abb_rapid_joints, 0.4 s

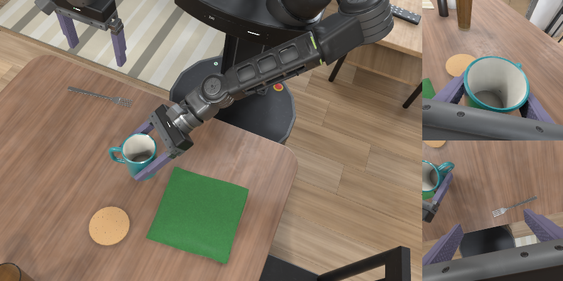R joints -10 28 -2 76 -19 79 12, 579 -188 272, 0 0 -100, 0 -100 0, 110. L joints 20 62 40 95 35 -17 -96, 714 -43 97, 67 -51 -54, -61 -79 0, 79. Torso joints 516. Camera 1056 245 904, -50 -15 -85, -39 92 7
T_ROB_R: MoveAbsJ [-9.9,27.8,-1.8,75.8,-19.0,79.3,12.2], vmax, fine, tool0;
T_ROB_R: g_MoveTo 110.0;
T_ROB_L: MoveAbsJ [19.7,61.8,40.2,95.2,35.3,-17.0,-95.8], vmax, fine, tool0;
T_ROB_L: g_MoveTo 78.5;
Set_torso [516.1];

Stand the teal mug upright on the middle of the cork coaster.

T_ROB_R: MoveAbsJ [-9.8,27.8,-1.8,75.9,-18.9,79.3,12.2], vmax, fine, tool0;
T_ROB_L: MoveAbsJ [3.1,68.8,27.5,71.1,51.6,-17.3,-96.9], vmax, fine, tool0;
T_ROB_L: g_MoveTo 68.6;
